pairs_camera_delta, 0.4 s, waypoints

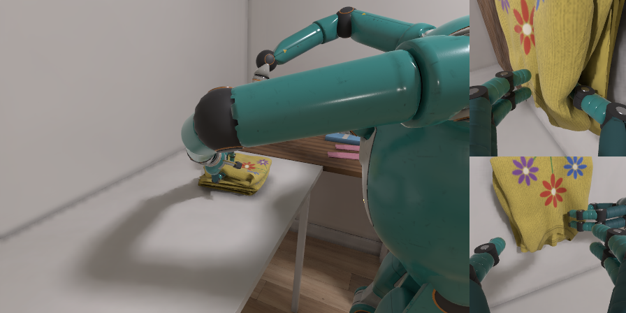R 40 -96 967, -28 95 9, -40 -3 -92, 99, tips 0 -59 146, 12 58 147, -12 58 147. L -30 33 923, 23 23 95, -35 93 -14, 37, tips 0 27 145, 12 -27 146, -12 -27 146. Base. Camera 1229, -1 -93 -37

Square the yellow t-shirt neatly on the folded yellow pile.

R: position x=-1 y=+1 z=+1 rotation rx=-0.2 ry=-0.2 rz=+0.0 grip=+1 thumb thumb_x=+0 thumb_y=+0 thumb_z=+0 index index_x=+0 index_y=+0 index_z=+0 middle middle_x=+0 middle_y=+0 middle_z=+0 | L: position x=+0 y=+5 z=+4 rotation rx=-1.7 ry=-0.7 rz=+0.7 grip=-22 thumb thumb_x=+0 thumb_y=-12 thumb_z=+1 index index_x=+0 index_y=+13 index_z=+1 middle middle_x=+0 middle_y=+13 middle_z=+1 | base forward=+1 left=+0 turn_left=+0.0
